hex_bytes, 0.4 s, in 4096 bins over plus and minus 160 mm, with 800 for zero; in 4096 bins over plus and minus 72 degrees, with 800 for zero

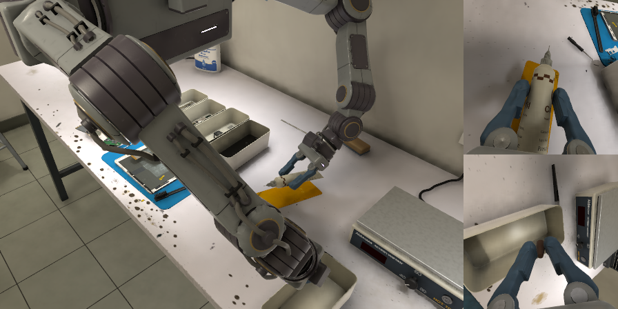R 133 546 378, 39 84 38, 56 -55 62, 9. L 139 600 670, -70 64 -32, -43 -2 90, 29. Base. Camera 658, 0 62 79, 100 0 0

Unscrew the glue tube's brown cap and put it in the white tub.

7E77C886280C80683FEC17EC8197FE8047F7810AA6800800800
